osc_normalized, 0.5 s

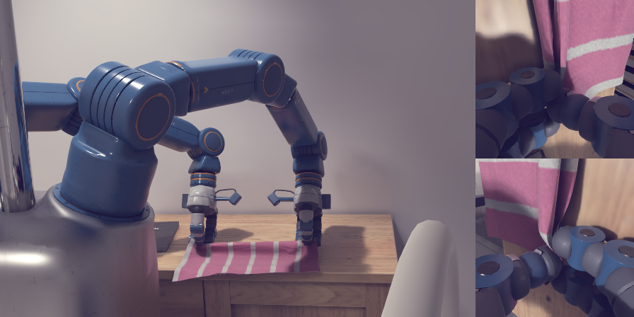R 437 -411 35, -57 0 -82, 82 1 -57, 0, tips 0 -7 110, 17 8 113, -17 8 113. L 431 -173 35, -45 0 -89, -89 -1 45, 0, tips 0 6 110, 17 -4 112, -18 -7 113. Camera -969 -538 496, 96 19 -19, 18 -98 -5

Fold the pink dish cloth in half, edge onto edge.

[0.001, 0.000, 0.000, 0.000, 0.000, 0.000, 0.50, 0.000, -0.067, 0.015, 0.002, 0.055, 0.013, 0.001, 0.055, 0.010, 0.001, 0.000, 0.000, 0.000, 0.000, 0.000, 0.51, 0.000, 0.064, 0.017, 0.000, -0.060, 0.015, -0.002, -0.061, 0.013]
